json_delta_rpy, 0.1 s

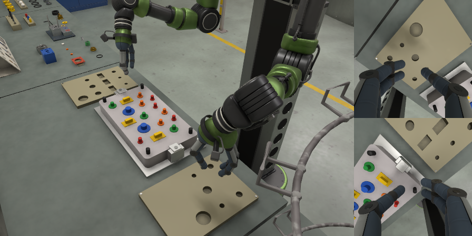R 470 -216 130, -1 0 -100, -63 -77 0, 29, tips 0 -24 146, 12 23 146, -12 23 147. L 502 334 115, 0 0 -100, 65 -76 0, 29, tips 0 24 145, 12 -23 147, -12 -23 146. Base. Camera 849 680 668, -43 -64 -64, -83 56 0

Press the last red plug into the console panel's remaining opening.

{"right": {"position": {"x": 0.1, "y": -1.0, "z": 0.2}, "grip": 0.24}}
